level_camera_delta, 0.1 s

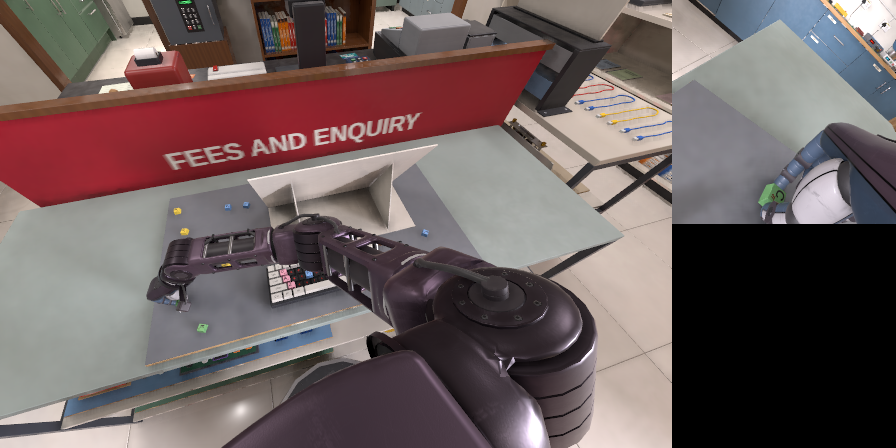R -383 599 197, 0 100 0, -99 0 -12, 5, tips 12 26 105, 13 52 106, 5 37 62, -8 34 56, -18 33 50. Base. Head -34 54. Camera 625, 0 81 58, 100 0 0

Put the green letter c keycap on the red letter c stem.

R500500500500500500495t501506497i501494497m500500499r500500498l500500499 B500500500
